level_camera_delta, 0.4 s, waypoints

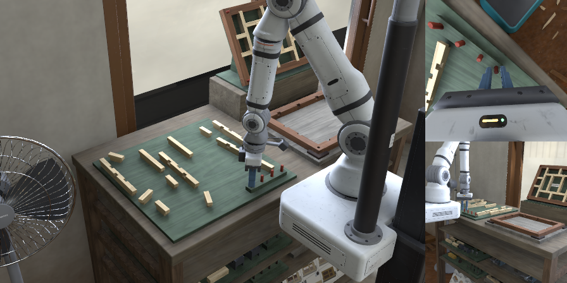R 136 946 1239, 0 100 -1, -11 -1 -99, 20. Camera 996, 1 54 84, 100 -1 0

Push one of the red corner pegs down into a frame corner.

R499501498500500501480
